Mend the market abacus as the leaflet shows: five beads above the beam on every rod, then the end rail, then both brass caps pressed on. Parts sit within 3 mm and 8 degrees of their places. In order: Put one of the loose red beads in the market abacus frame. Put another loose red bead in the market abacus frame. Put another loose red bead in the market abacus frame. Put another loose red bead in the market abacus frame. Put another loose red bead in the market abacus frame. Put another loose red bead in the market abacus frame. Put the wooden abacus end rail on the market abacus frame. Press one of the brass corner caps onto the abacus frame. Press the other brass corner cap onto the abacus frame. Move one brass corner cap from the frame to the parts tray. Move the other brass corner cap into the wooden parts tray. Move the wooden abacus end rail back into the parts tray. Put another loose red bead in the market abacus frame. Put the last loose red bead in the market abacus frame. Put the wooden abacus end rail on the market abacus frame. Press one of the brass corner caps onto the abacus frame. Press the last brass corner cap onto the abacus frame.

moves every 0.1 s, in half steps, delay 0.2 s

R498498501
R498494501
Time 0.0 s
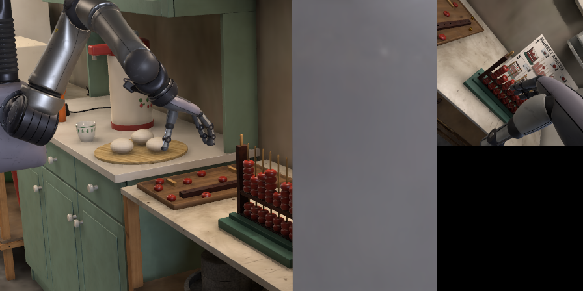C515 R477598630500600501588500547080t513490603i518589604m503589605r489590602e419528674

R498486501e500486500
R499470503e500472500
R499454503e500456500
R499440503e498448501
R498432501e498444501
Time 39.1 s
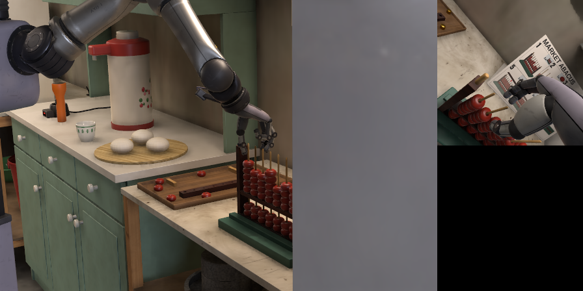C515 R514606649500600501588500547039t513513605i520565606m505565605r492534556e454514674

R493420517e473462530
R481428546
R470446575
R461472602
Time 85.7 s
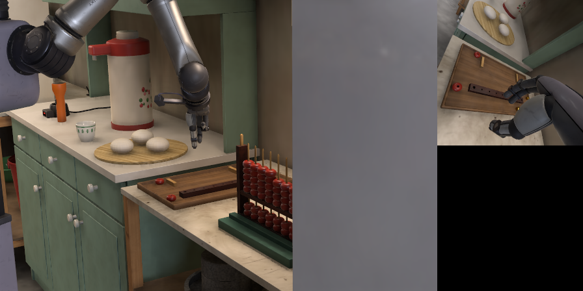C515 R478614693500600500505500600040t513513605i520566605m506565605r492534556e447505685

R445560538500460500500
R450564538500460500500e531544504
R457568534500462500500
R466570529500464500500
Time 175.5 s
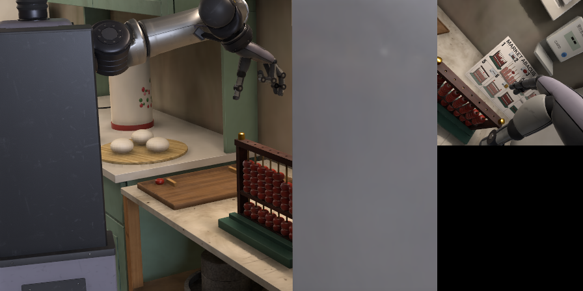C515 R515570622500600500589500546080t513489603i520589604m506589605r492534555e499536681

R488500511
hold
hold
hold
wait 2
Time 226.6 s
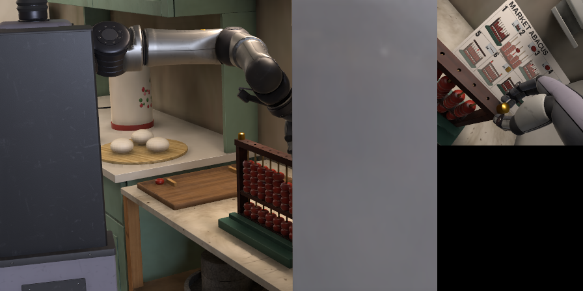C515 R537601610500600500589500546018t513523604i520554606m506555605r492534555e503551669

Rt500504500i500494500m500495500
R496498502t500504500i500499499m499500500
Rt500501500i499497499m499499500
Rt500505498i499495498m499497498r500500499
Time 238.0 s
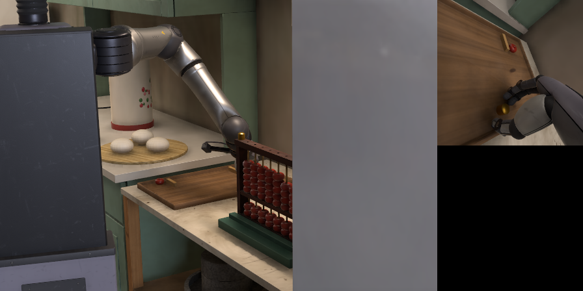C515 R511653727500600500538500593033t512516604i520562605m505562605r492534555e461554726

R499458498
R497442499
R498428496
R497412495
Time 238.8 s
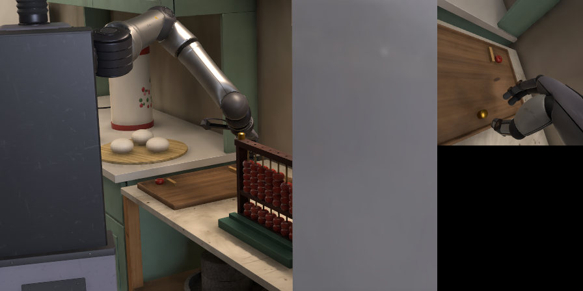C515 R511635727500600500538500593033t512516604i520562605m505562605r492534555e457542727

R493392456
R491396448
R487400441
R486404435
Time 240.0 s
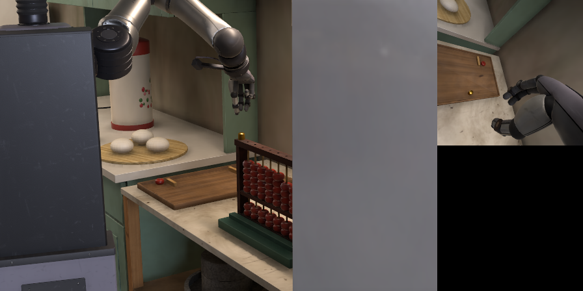C515 R508593697500600500538500593033t512516604i520562605m505562605r492534555e452519721

R496480386
R496486386
R497490388
R497500400
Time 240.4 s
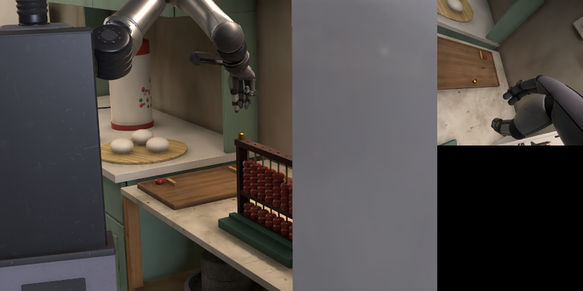C515 R507589680500600501538499593033t512516604i520562605m505562605r492534555e463517715

R496512416
R496528441
R497536465
R498536483
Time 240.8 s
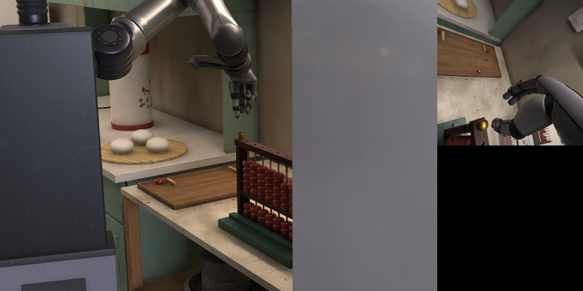C515 R507589664500600501538500593033t512516604i520562605m505562605r492534555e476520707

R499530494
R497518499
hold
hold
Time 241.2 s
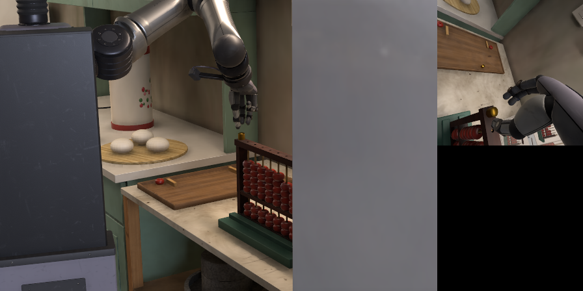C515 R507595661500600500538500593033t512516604i520562605m505562605r492534555e482522703

hold
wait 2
R497502499
R497506499
R497512499
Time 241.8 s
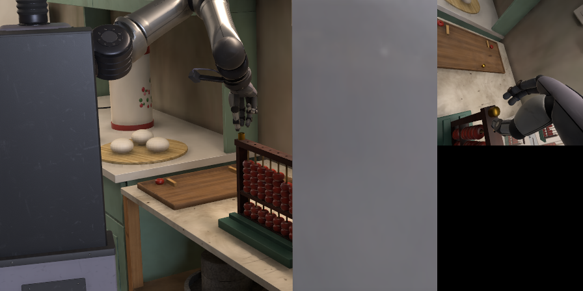C515 R507595661500600500538500593033t512516604i520562605m505562605r492534555e482522703

R497518499
R498522501
R498522501
R498518501
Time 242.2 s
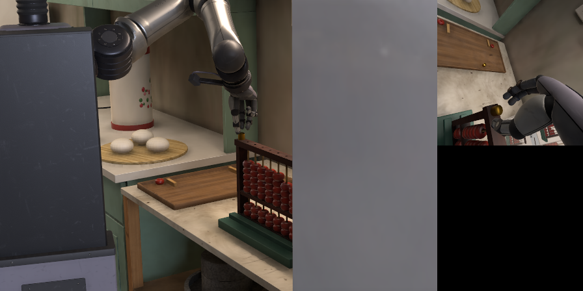C515 R507598661500600500538500592033t512516604i520562605m505562605r492534555e483523702

R499514498
hold
hold
hold
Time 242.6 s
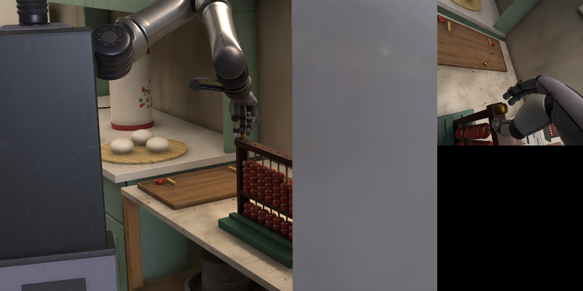C515 R507601661500600500538500593033t512516604i520562605m505562605r492534555e484524702

hold
hold
hold
R496498502
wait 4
Rt500504501i500495500m500495500
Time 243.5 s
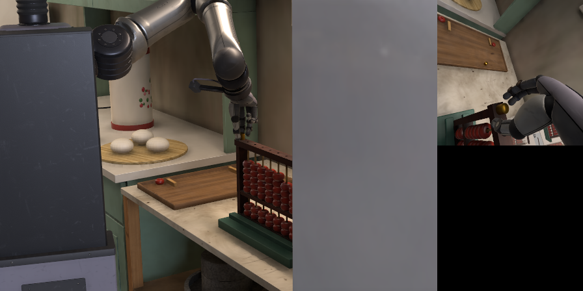C515 R507601661500600500538500593033t512516604i520562605m505562605r492534555e484524701

hold
Rt500504500i500494500m500495500
Rt500505500i500494500m500495500
Rt500505500i500494500m500495500
Ri500494500m500495500
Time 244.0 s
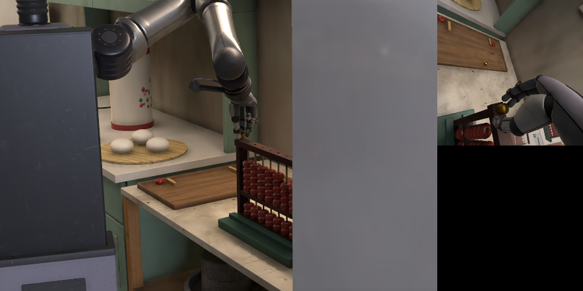C515 R507601661500600500538500593024t512520605i520557606m505557605r492534555e484524701

Rt500505500i500494500m500495500
Rt500505500i500494500m500495500
Rt500506500i500499500m500495500
R497500499t500504500i500500499m500495500
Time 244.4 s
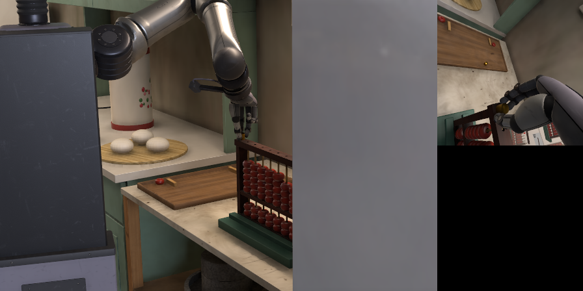C515 R507601661500600500538500593013t512526605i520551606m505551605r492534555e484524701

R497500499t501505498i499494498m500498499
Rt501512496i499490497m500495497r500500498
Rt502514495i498489497m500494496
Rr500500498
Rt502514495m500493497r500500498
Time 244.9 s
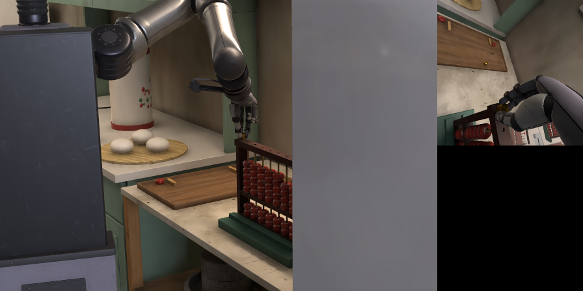C515 R507601661500600500538500593008t512528605i521549606m505549605r492534554e484524701

Rr500500498
Rt502515495i498490497r500500498
hold
R497496499t503515495r500500498
R497494499i498490496r500500498
R497492499t503516494m499492496r500500498
R497490499t503517494m499491496r500501498
R497488499t503519493i497489496m499490495
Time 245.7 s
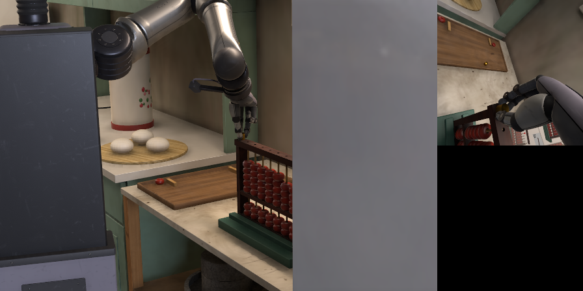C515 R507601661500600500538500593007t512529604i521548606m506549605r492534550e484524701

R498486501t503520492r500501498
R498486501
R498492501i497488495r499501499
hold
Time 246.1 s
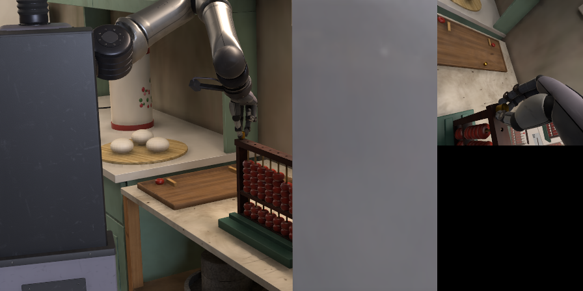C515 R507600661500600500538500593006t513529604i521548606m505548605r492535548e484524702

hold
hold
R497494499t502518493
R497488499t502516494i497489496m500492496
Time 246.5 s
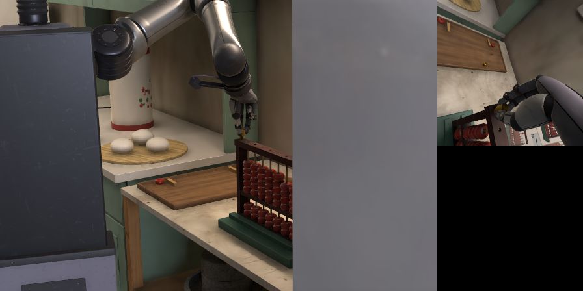C515 R507599661500600500538500593006t513530604i521548606m505548605r491536547e483523702

R497476499t502515494i497490496
R498466501t502514495m500493496
R496456509i498491496
R495452521t502514495m499494497
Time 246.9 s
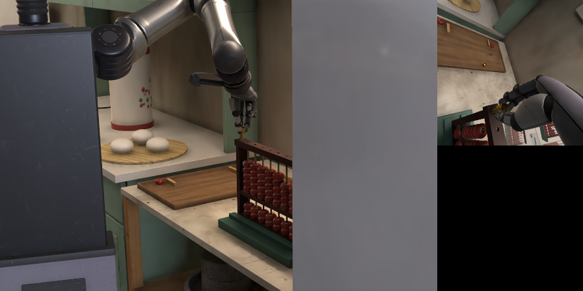C515 R507597661500600500538500593007t513529604i520548606m505548605r491536547e483523702

R493460542i498491497
R492476566
R488492588t501513496
R486502602
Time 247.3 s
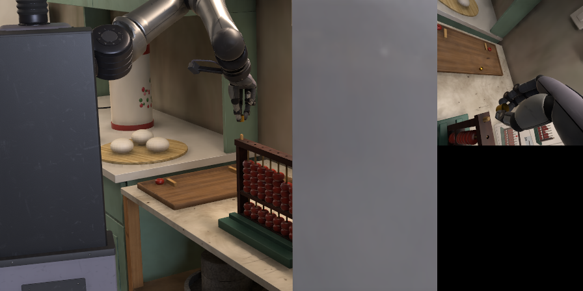C515 R507590665500600500538500593006t513529604i520548606m504548605r491536547e479521706

R484512610t500512496
R481520610
R479530606
R481540601
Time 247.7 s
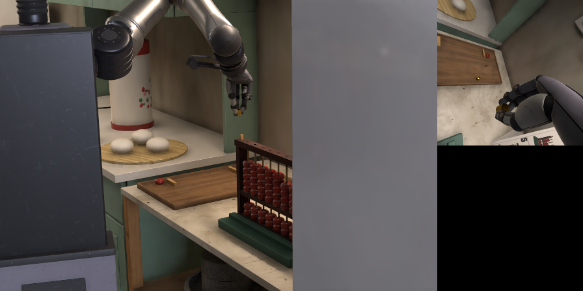C515 R505591680500600500538500593006t513529604i520548606m504548605r491536547e466518714

R480552594
R480564585
R480576578
R481586571
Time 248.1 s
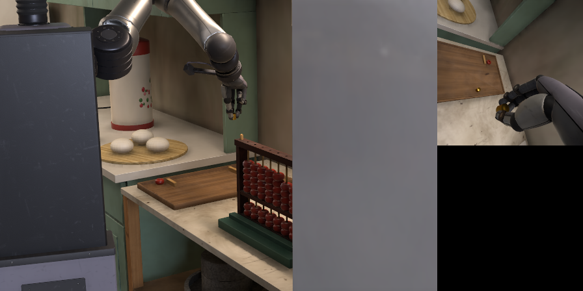C515 R502598696500600500538500593006t513529604i520548606m504548605r491536547e453518720

R482592564
R481596558
R481598553
R481600549e509554518
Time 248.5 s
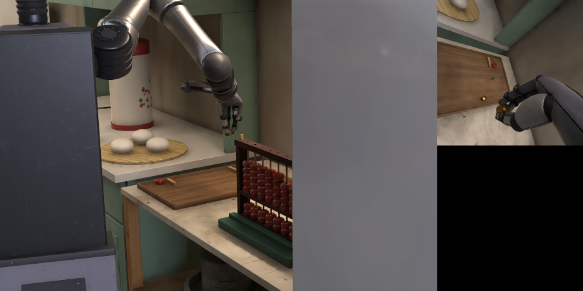C515 R500611707500600500538500593006t513529604i520548606m504548605r491536547e450522723

R481602546
R484604538
R486600530
R489594522
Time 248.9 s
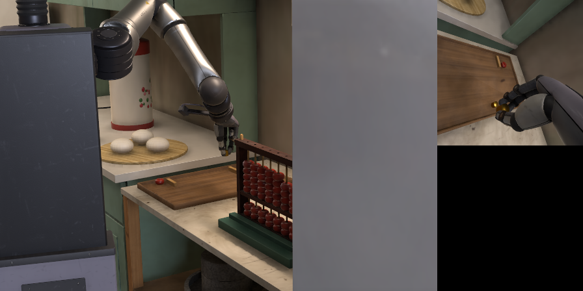C515 R497627715500600500538500593006t513529604i520548606m504548605r491536547e451530726

R492584515
R494576510
R497562506t500512496m501495498
R496550502
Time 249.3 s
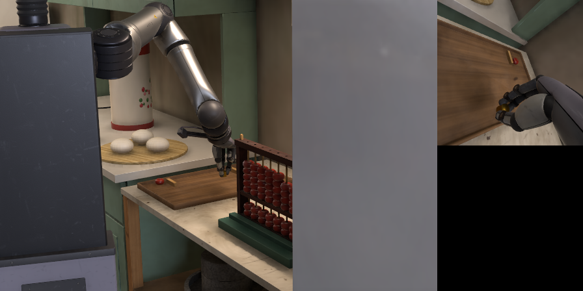C515 R496642719500600500538500593006t513529604i520548606m504548605r491536547e455540727

R497536499
R497526499
hold
hold
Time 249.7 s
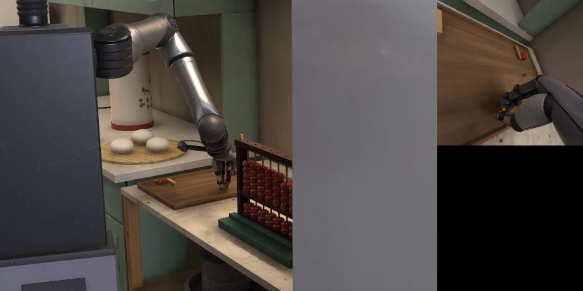C515 R496650719500600500538500592007t512529604i520548606m505548605r491536547e458547727

hold
hold
R497502499
hold
R497504499
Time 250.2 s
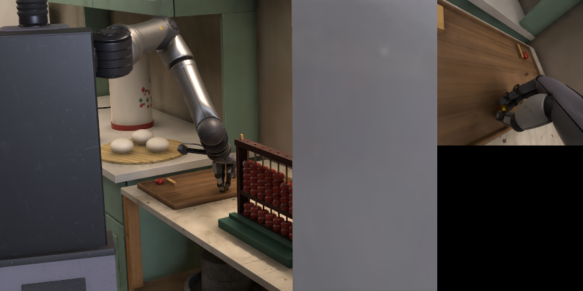C515 R496652720500600500538500593007t512529604i520548606m506548605r491536547e458548727

R497504499
R497504499
R497504499
hold
